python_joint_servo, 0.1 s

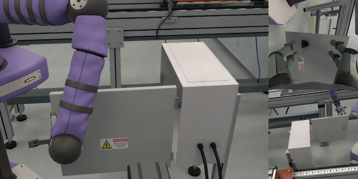R joints -27 80 -34 106 -121 -87 -22, 289 102 689, -74 48 -48, -39 27 88, 92, tips 18 -54 147, 18 54 147, -18 54 147, -18 -54 146. Torso joints 505. Camera 940 -332 1266, -56 67 -49, 77 64 0
arm.servo_j([-0.470, 1.401, -0.593, 1.851, -2.119, -1.523, -0.386])
arm.gripper.move(0.092)
arm.move_thumb(0.018, -0.054, 0.147)
arm.move_index(0.018, 0.054, 0.147)
arm.move_middle(-0.018, 0.054, 0.147)
arm.move_ring(-0.018, -0.054, 0.146)
torso.move(0.505)

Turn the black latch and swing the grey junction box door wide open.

finish()
